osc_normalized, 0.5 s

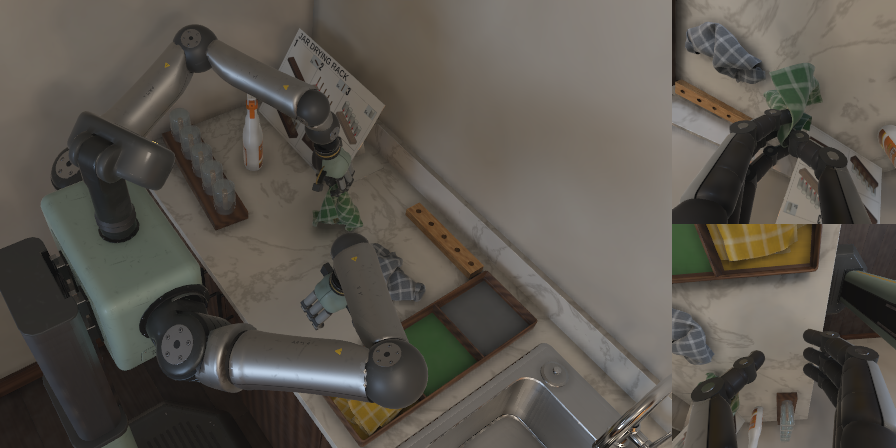R 403 -176 1089, -1 25 -97, -100 -1 1, 44, tips 0 -32 145, 23 30 147, 0 30 147, -23 30 147. L 608 78 1141, 27 1 -96, -48 87 -12, 0, tips 0 4 144, 23 5 144, 0 -11 149, -23 4 144. Base. Camera -118 -777 2320, 42 49 -76, 81 -58 8

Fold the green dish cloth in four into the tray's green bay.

[0.000, 0.000, 0.000, 0.000, 0.000, 0.000, 0.30, 0.000, 0.000, 0.000, 0.000, 0.000, 0.000, 0.000, 0.000, 0.000, 0.000, 0.000, 0.000, -0.363, -0.113, 0.131, -0.076, 0.066, 0.288, 1.00, 0.000, 0.000, 0.000, 0.000, 0.000, 0.000, 0.000, 0.000, 0.000, 0.000, 0.000, 0.000, 0.000, 0.000, 0.000]
